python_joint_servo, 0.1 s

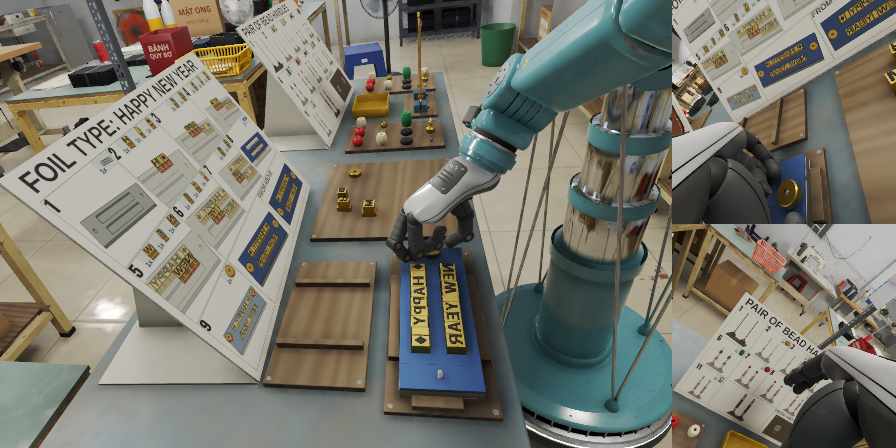R joints 42 8 -35 118 8 -114 38, 464 -89 320, 0 0 -100, 100 0 0, 96, tips 15 -12 123, 21 106 124, 4 106 125. L joints 2 65 -61 114 -8 -70 121, 260 389 16, 0 0 -100, -71 -70 0, 25, tips 16 -19 107, 17 -75 107, 6 -43 74. Torso joints 426. Base. Camera 170 821 379, 38 -73 -56, -92 -38 -13
right.servo_j([0.725, 0.137, -0.608, 2.055, 0.141, -1.996, 0.668])
right.gripper.move(0.096)
right.move_thumb(0.015, -0.012, 0.123)
right.move_index(0.021, 0.106, 0.124)
right.move_middle(0.004, 0.106, 0.125)
left.servo_j([0.026, 1.136, -1.062, 1.991, -0.142, -1.225, 2.120])
left.gripper.move(0.025)
left.move_thumb(0.016, -0.019, 0.107)
left.move_index(0.017, -0.075, 0.107)
left.move_middle(0.006, -0.043, 0.074)
torso.move(0.426)
base.move(0.000, 0.000, 0.000)

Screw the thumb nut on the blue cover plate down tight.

left.servo_j([0.026, 1.091, -1.026, 1.990, -0.087, -1.329, 2.170])
